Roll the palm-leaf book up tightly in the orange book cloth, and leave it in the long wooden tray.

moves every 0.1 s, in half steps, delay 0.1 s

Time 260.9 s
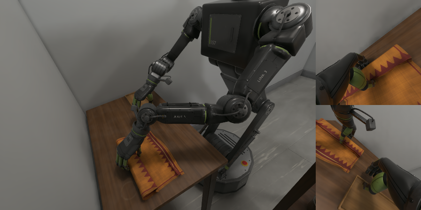C538 R466620395488599492417486446028t515525624i521568625m504568625r487569621l473571609e500599486 L454633336496600497587505549044t516483625i521423625m504424625r487425622l473427609e553591349

L511492506487500524500
L511492506485500526500
L513494507485500526500t500485497
L513496507487500524500
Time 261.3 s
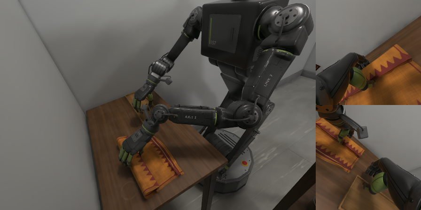C538 R466620395488599493417486446028t515525624i521568625m504568625r487569621l473571609e500599486 L456632337478597486584526548044t516483625i521423625m504424625r487425622l473427609e563598347

L511496506487500524500
L511496504487500522500
L509498504490500518500
L507498504493500515500
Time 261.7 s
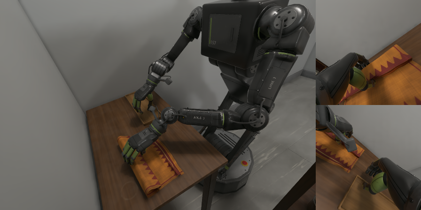C538 R466620395488599492417486446028t515525624i521568625m504568625r487569621l473571609e500599485 L457632337461590478578545544044t516483624i521423625m504424625r487425622l473427609e571604349

L505496503494500509500
hold
L502496502
hold
hold
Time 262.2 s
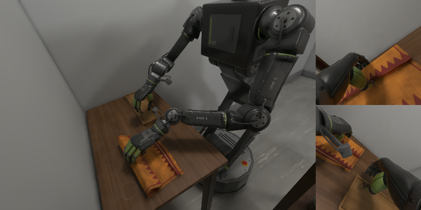C538 R466620395488599492417486446028t515525624i521568625m504568625r487569621l473571609e500599485 L458632338457587475575550543044t516483624i521423625m504424625r487425622l473427609e574606351

L504498503500500502500
L505498503497500504500
L504500503497500505500
hold
L502498500500500502500
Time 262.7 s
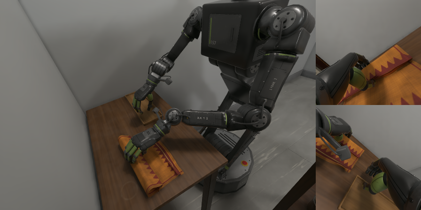C538 R466620395488599492417486446028t515525624i521568625m504568625r487569621l473571609e500599485 L458632338455585474574552542044t516483624i521423625m504424625r487425622l473427609e575607352

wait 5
L502498500
hold
hold
hold
hold
Lt499510499i499501500m501500500r501500500
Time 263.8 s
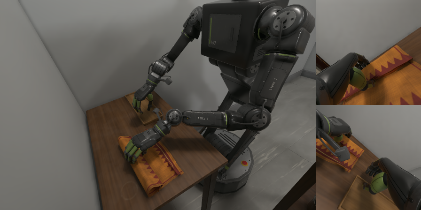C538 R466620395488599492417486446028t515525624i521568625m504568625r487569621l473571609e500599485 L458632338454585473574553542044t516483624i521423625m504424625r487425622l473427609e575607352

Lt499511499i499503500
Lt499511499i499502500
Lt499503500i500500501
Lt500497501
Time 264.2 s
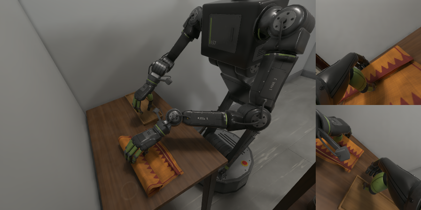C538 R466620395488599492417486446028t515525624i521568625m504568625r487569621l473571609e500599485 L458632338454585473574553542054t515493623i520424625m505424625r488425622l473427609e575607352

Lt500495501i501500500
Lt500495500
Lt500497500
hold
hold
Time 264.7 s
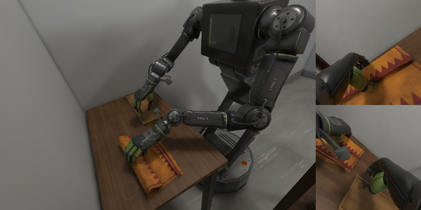C538 R466620395488599492417486446028t515525624i521568625m504568625r487569621l473571609e500599485 L458632338454585473574553542048t515487624i521423625m505424625r488425622l473427609e575607352

L504498501500500498500
L504496501503500496500
L502494500504500493500
L500494500507500487500
L502492502510500482500
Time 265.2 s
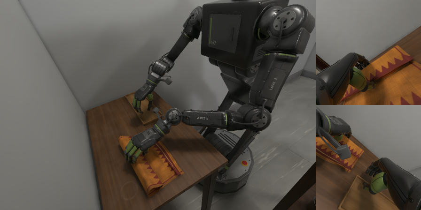C538 R466620395488599492417486446028t515525624i521568625m504568625r487569621l473571609e500599485 L459632338457587475575550543048t515487624i521423625m505424625r488425622l473427609e574607351

L502490502512500480500
L502488502512500480500e473476480
L502488500512500480500
L504488501510500482500
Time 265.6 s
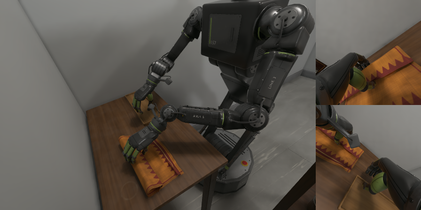C538 R466620395488599492417486446028t515525624i521568625m504568625r487569621l473571609e500599485 L459631338470594482581535546048t515487624i521423625m505424625r488425622l473427609e569603348

L505490503509500485500
L507490504507500487500
L507488504507500487500
L502498500500500500500
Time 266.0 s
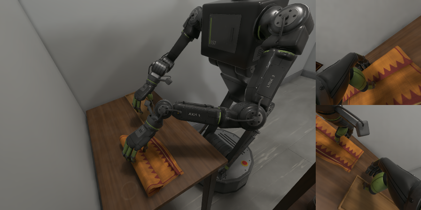C538 R466620395488599492417486446028t515525624i521568625m504568625r487569621l473571609e500599485 L460629339482598489585521548048t515487624i521423625m505424625r488425622l473427609e565599346

hold
hold
hold
hold
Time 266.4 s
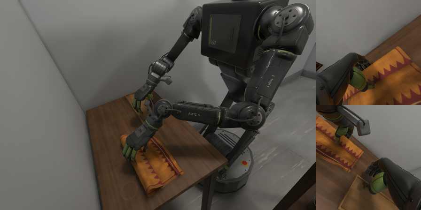C538 R466620395488599492417486446028t515525624i521568625m504568625r487569621l473571609e500599486 L460629339482598489585521548048t515487624i521423625m505424625r488425622l473427609e565599346

L502496500
L504496501503500496500
L505492503504500493500
L507492504504500493500
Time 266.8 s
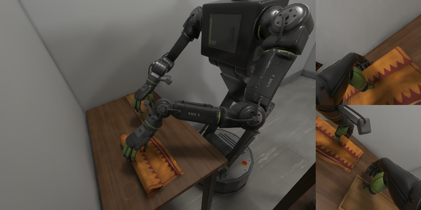C538 R466620395488599492417486446028t515525624i521568625m504568625r487569621l473571609e500599486 L460629339484598490585519549048t515487624i521423625m505424625r488425622l473427609e565599346

L507492504506500491500
L505492503506500491500
L505492505505500493500
L507492504504500493500
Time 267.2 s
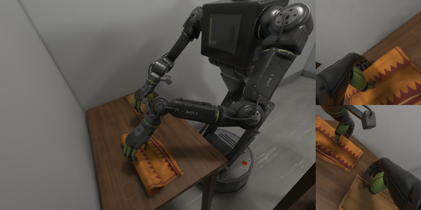C538 R466620395488599492417486446028t515525624i521568625m504568625r487569621l473571609e500599486 L462628340490599494586512549048t515487624i521423625m505424625r488425622l473427609e563597346

L508492502504500493500
L506492501504500493500
L504496503503500495500
L504496503
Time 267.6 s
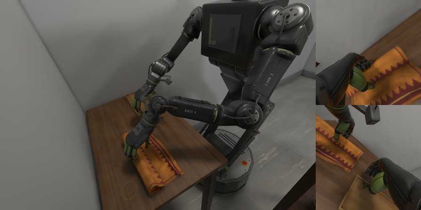C538 R466620395488599492417486446028t515525624i521568625m504568625r487569621l473571609e500599485 L463626340496600497587505549048t515487624i521423625m505424625r488425622l473427609e561596345

hold
hold
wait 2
L502498500500500498500
L504498501
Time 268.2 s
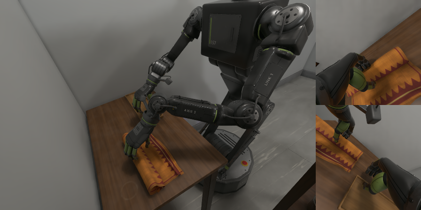C538 R466620395488599492417486446028t515525624i521568625m504568625r487569621l473571609e500599485 L463626341496600497587505549048t515487624i521423625m505424625r488425622l473427609e561596346

L505496503
L507496504502500498500
L507496504
L506494501501500496500
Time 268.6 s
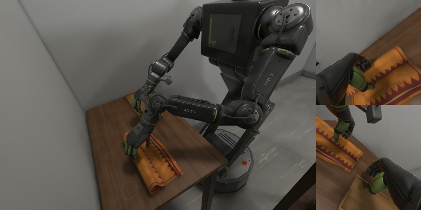C538 R466620395488599492417486446028t515525624i521568625m504568625r487569621l473571609e500599485 L464626341498600498587503549048t515487624i521423625m505424625r488425622l473427609e561596345

L504494501501500496500
L502492502503500496500
L500492500
L500492500
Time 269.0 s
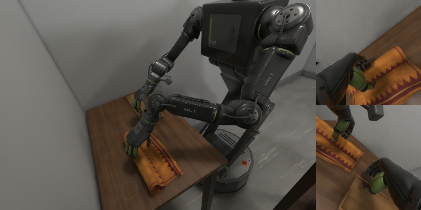C538 R466620395488599492417486446028t515525624i521568625m504568625r487569621l473571609e500599485 L465625341500600499587500549048t515487624i521424625m505424625r488425622l473427609e560595345

L502496502500500498500
hold
hold
L502498500
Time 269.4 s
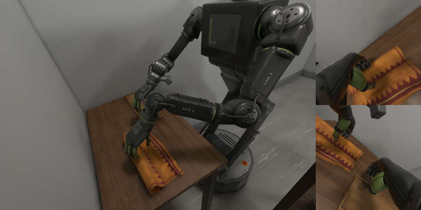C538 R466620395488599492417486446028t515525624i521568625m504568625r487569621l473571609e500599485 L464625341501600500587499550048t515487624i521424625m505424625r488425622l473427609e559594345

Lt500503500i500492500m499492500r499490500l500487500
Lt500507500i500488500m499488500r499487500l500483500
L500498500t500507500r500488500
L498498500
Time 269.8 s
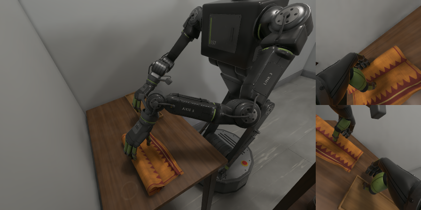C538 R466620395488599492417486446028t515525624i521568625m504568625r487569621l473571609e500599486 L464625341501600500587499550061t515491624i521415626m504415625r487415622l472413609e559594345

L496500499
L495502497
L495502497502500498500
L495502497
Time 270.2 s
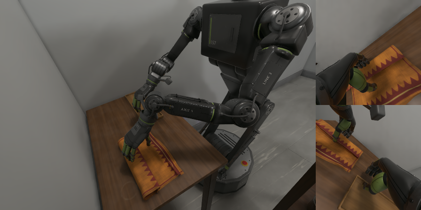C538 R466620395488599492417486446028t515525624i521568625m504568625r487569621l473571609e500599486 L463625341502600500587498549067t515494624i521412625m504412625r488412622l472410609e558594346

L495504495
L495506497500500498500
L496508497
L498508500500500498500
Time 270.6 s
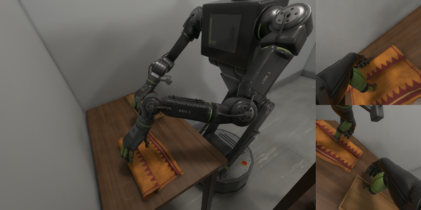C538 R466620395488599492417486446028t515525624i521568625m504568625r487569621l473571609e500599485 L461627340503600501587497549067t515494624i521412625m504412625r488412622l472410609e557593346

L498508498
L498508498
L502512500
L504514503i499500500m501499501
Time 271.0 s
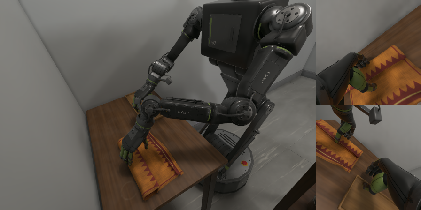C538 R466620395488599492417486446028t515525624i521568625m504568625r487569621l473571609e500599486 L460628339503600501587497549067t515494624i521412625m504413624r488412622l472410609e556592347

L505518503m501498501
L507522504503500496500
L511524504i500501500m500498502
L509504506
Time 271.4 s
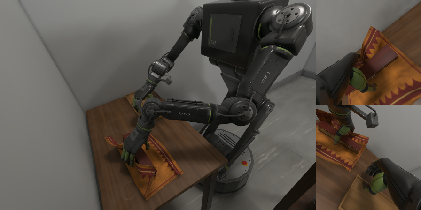C538 R466620395488599493417486446028t515525624i521568625m504568625r487569621l473571609e500599485 L461632340504600502587496549068t515494624i521411625m504411625r488412622l473410609e556593347

L513496507m500501500
L513492505
L509490504
L509490504
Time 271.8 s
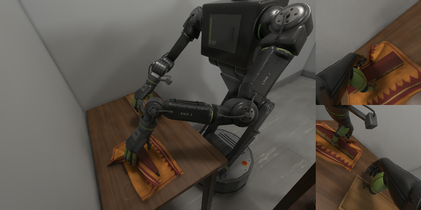C538 R466620395488599492417486446028t515525624i521568625m504568625r487569621l473571609e500599486 L463631341504600502587496549068t515495624i521412625m504412625r488412622l473410609e558595347

L511494504
L511494504
L509494504
L507494504
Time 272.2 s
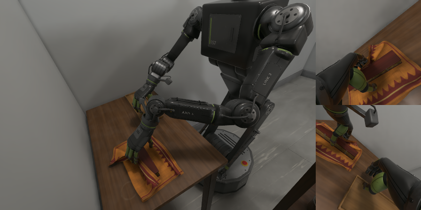C538 R466620395488599493417486446028t515525624i521568625m504568625r487569621l473571609e500599486 L465630342504600502587495549067t515495624i521412625m504412625r488412622l473410609e560596347

L508496502
L506496501
L502496502
hold
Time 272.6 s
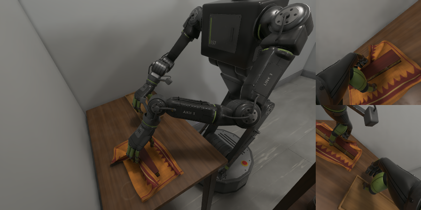C538 R466620395488599492417486446028t515525624i521568625m504568625r487569621l473571609e500599486 L466630342504600502587495549067t515495624i521412625m504412625r488412622l473410609e560596346

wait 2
R500498498500498500500t500493500i500507500m500507500r500506500l500506500 L505498503t500511500i500488500m500488500r500488500l500490496
R499498496500494500500 L509498504t500517499i500482499m500482500r500485500l500488495
R497498493500486500500 L513498505t500516499l500489495
R496498491500478500500l500502500 L515500507498500502500r500491499l499493496
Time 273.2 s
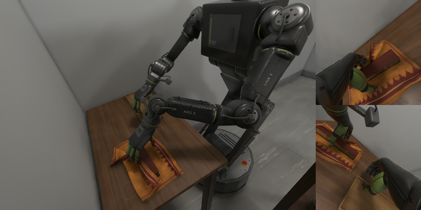C538 R466620395488599492418486444037t515521624i521573625m504573625r487573621l473576609e500598485 L467630343504600502587496549087t515504624i521401626m504402626r488402622l472402606e561596346

R492498488500472498500 L515502509497500504500
R491500486502466498500 L515502507499500504500
R489500484502464498500 L511502504496500507500l500498499
R491500482500464498500 L506502501494500509500
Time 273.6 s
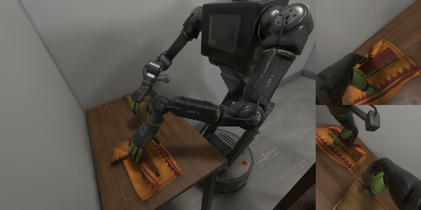C538 R464621392491599491431487428042t515518624i521575625m504575625r487575621l473577609e496595487 L469630344502600501587498549096t515512623i521395624m504394625r488393622l472398603e564599346

R489498482500464500500 L504504503494500511500
R489500484500464500500 L504504503493500513500
R491500484500464498500 L504504503493500513500
R491500484502464498500 L504504503494500511500e517506497
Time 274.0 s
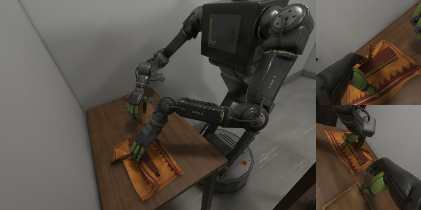C538 R461621388494599490454489412042t515518624i521575625m504575625r487575621l473577609e492590487 L470632344494600496587508549096t515512623i521395624m504394625r488393621l472396602e569601347

R491498484502466500500 L504504501494500509500
R493498486500470500500 L504504501494500509500
R494498489500476500500 L504502503496500509500
R496498491500482500500 L504500503496500507500
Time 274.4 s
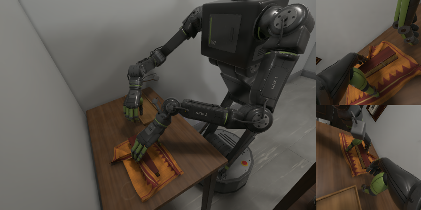C538 R459621384498600491478490403042t515518624i521575625m504575625r487575621l473577609e488585483 L470633344486599491586517549096t515512623i521395624m504394625r488393621l472396602e572603347

R499498496500488500500 L502500500
R500498498
R500498500500498500500
L502498500500500502500
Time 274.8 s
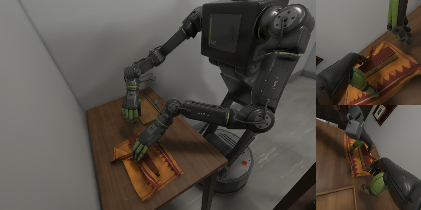C538 R458622383499600491488491401042t515518624i521575625m504575625r487575621l473577609e487584481 L470633345483598490585520548096t515512623i521395624m504394625r488393621l472396602e574604347

hold
hold
hold
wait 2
L500500500498500502500
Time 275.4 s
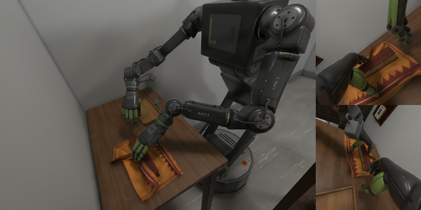C538 R458622383499600491488491401042t515518624i521575625m504575625r487575621l473577609e487584481 L470633345482598489585521548096t515512623i521395624m504394625r488393621l472396602e574604347

L500502500497500504500
L502504500
hold
L502500500
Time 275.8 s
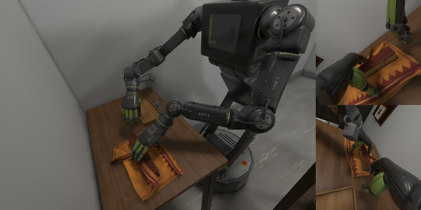C538 R458622383499600491488491401042t515518624i521575625m504575625r487575621l473577609e487584481 L470634344481597488585523548096t515512623i521395624m504394625r488393621l472396602e575605347

L500500500
hold
L502498500
hold
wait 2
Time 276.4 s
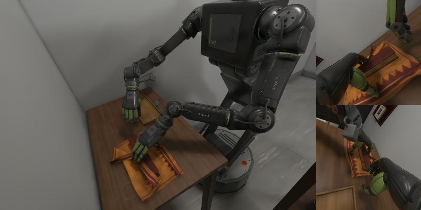C538 R458622383499600491488491401042t515518624i521575625m504575625r487575621l473577609e487584481 L469635344481597488585523548096t515512623i521395624m504394625r488393621l472396602e575605347

hold
L502500500500500502500
L502504500497500504500
hold
L502504500
hold
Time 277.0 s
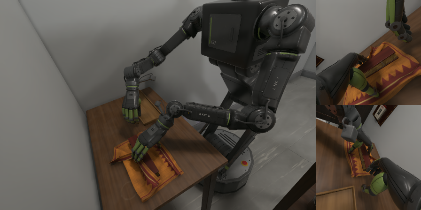C538 R458622383499600491488491401042t515518624i521575625m504575625r487575621l473577609e487584481 L469635344479597487584524548096t515513623i521395624m504394625r488393621l472396602e575605348

L502502500
L504502501
Lt500498501
L507502504
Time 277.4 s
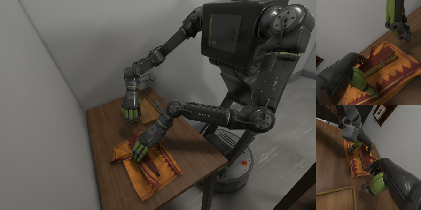C538 R458622383499600491488491401042t515518624i521575625m504575625r487575621l473577609e487584481 L469635344479597488584524548096t515513623i521395624m504394625r488393621l472396602e575605348

L509502504
L513502505t501500500
L517504507
L518504510t501502499
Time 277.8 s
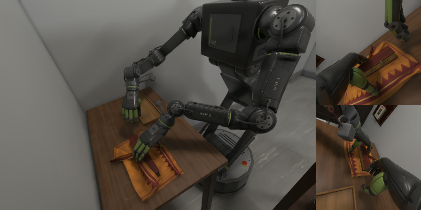C538 R458622383499600491488491401042t515518624i521575625m504575625r487575621l473577609e487584481 L471635345479597487584524548096t515510624i521394624m504394625r488393621l472396602e576605348

L522504513t501503499i501500500
L524506513
L526506513t500504499
L527508516
